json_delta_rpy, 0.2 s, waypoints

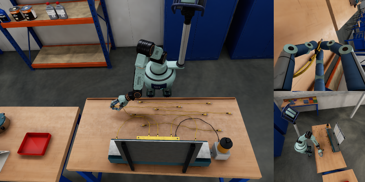R 387 -381 86, 19 -84 -50, -79 -43 43, 9, tips 0 -14 146, 10 5 145, -12 8 147. Base. Camera 1204 -18 1310, -62 -11 -78, -6 99 -10

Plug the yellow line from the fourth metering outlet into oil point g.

{"arm": {"position": {"x": 18.0, "y": 10.7, "z": 5.6}, "rotation": {"roll": 0.0, "pitch": 0.0, "yaw": 7.8}, "grip": 0.00, "thumb": {"thumb_x": 0.0, "thumb_y": 3.1, "thumb_z": -1.5}, "index": {"index_x": -2.7, "index_y": -2.1, "index_z": -1.6}, "middle": {"middle_x": 3.2, "middle_y": -2.6, "middle_z": -2.3}}}
